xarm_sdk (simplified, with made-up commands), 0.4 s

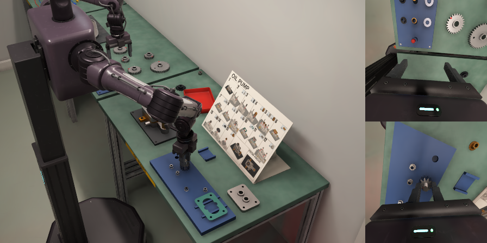R 358 -335 38, 0 0 -100, 89 45 0, 28. L 371 354 172, 0 0 -100, 100 1 0, 98. Base. Camera -247 -1406 1256, 37 68 -63, 87 -49 0
right.set_servo_cartesian([357.6, -335.2, 38.2, -180.0, 0.2, 116.5])
right.set_gripper_position(217)
left.set_servo_cartesian([370.9, 354.0, 171.5, 179.8, 0.0, 90.5])
left.set_gripper_position(754)
base.move(0.0, 0.0, 0.0)

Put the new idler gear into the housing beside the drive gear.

right.set_servo_cartesian([357.7, -334.7, 38.6, -180.0, 0.2, 116.5])
right.set_gripper_position(1)
left.set_servo_cartesian([371.1, 353.9, 171.5, 179.8, -0.1, 90.5])
base.move(-0.2, 0.0, 0.0)
